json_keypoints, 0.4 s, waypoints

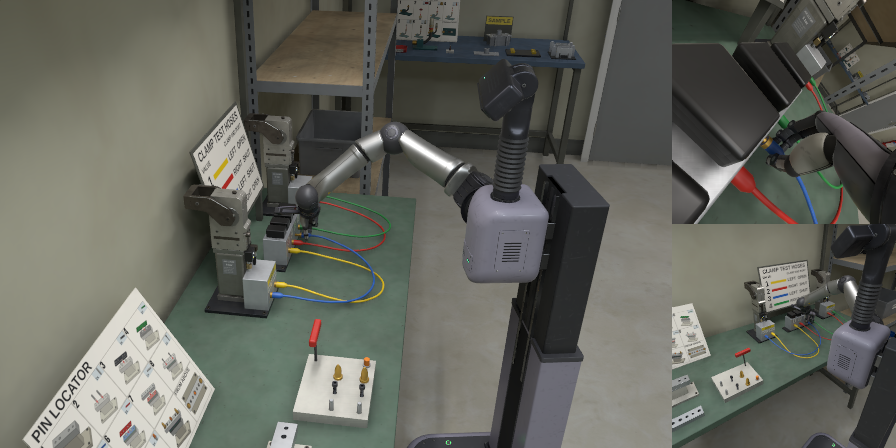R 516 -396 898, 3 0 -100, -16 -99 0, 9, tips 12 27 105, 21 49 105, 6 48 106, -8 36 47. Base. Camera 528 1360 1893, -5 -88 -48, -100 5 1
{"arm": {"points": [512.3, -395.5, 1017.6, 518.1, -381.3, 897.7, 513.5, -410.1, 897.6], "thumb": [12.3, 26.9, 105.0], "index": [21.0, 48.8, 105.5], "middle": [5.8, 48.5, 105.8], "ring": [-8.2, 36.2, 47.2]}, "base": [0.0, 0.0, 0.000]}

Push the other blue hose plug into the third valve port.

{"arm": {"points": [519.3, -395.2, 1019.2, 524.8, -385.5, 899.3, 521.7, -405.3, 899.2], "thumb": [16.7, 51.0, 95.0], "index": [17.7, 36.8, 100.5], "middle": [4.7, 36.7, 99.9], "ring": [-8.2, 35.9, 47.1]}, "base": [-0.1, 0.0, 0.000]}
